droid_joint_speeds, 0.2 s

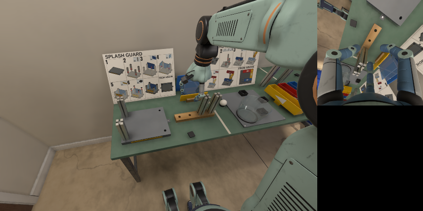R joints 6 1 95 2 73 -6, 422 -42 209, 0 1 -100, 100 -1 0, 55, tips 0 -35 147, 31 18 146, -31 18 147. Torso joints 145. Base. Head -12 48. Camera 61 194 574, 65 -14 -74, -21 -98 0

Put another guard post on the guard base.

[0.39, 0.14, -0.18, 0.08, 0.05, -0.41, 0.61, 0.000, 0.000, 0.000, 0.000, 0.000, 0.000, 0.000, 0.000, 0.000, 0.000, 0.000, 0.000, 0.00, 0.00, 0.00]
